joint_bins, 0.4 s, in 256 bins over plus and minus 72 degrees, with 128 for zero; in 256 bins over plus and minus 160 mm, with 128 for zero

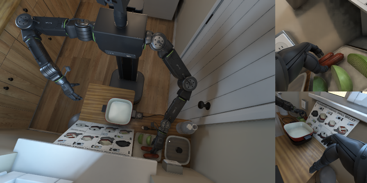R joints 109 91 -119 133 94 -41 21, 382 -227 194, -17 38 -91, 91 41 0, 81, tips 13 -10 103, 18 89 104, 3 89 105, -10 90 102, -24 88 86. L joints 54 53 -80 75 -26 -9 115, 661 303 52, 48 -23 -85, -87 4 -50, 36, tips 13 -16 104, 20 -64 105, 5 -65 105, -9 -33 55, -18 -33 50. Torso joints 765. Base. Camera 581 132 1007, -30 1 -95, -15 99 6

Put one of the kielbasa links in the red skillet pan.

128 128 128 128 128 128 128 255 128 128 128 128 128 128 128 128 128 128 128 128 128 128 128 121 121 139 117 122 134 127 117 128 136 130 128 126 129 128 127 129 128 128 129 128 128 128 128 128 128 128
